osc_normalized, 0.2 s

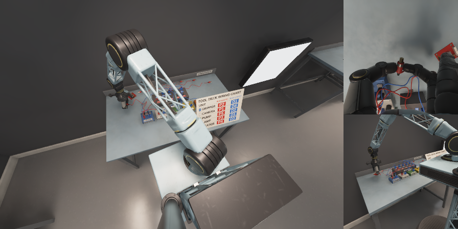R 748 302 948, 0 2 -100, 95 -31 -1, 11, tips 0 -20 157, 30 108 170, 0 14 160, -30 95 176. Camera 4 176 1791, 49 -21 -85, -40 -92 0

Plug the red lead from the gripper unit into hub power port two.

[0.013, 0.147, -0.077, -0.001, 0.009, -0.127, 1.00, 0.000, 0.000, 0.000, 0.000, 0.000, 0.000, 0.000, 0.000, 0.000, 0.000, 0.000, 0.000]
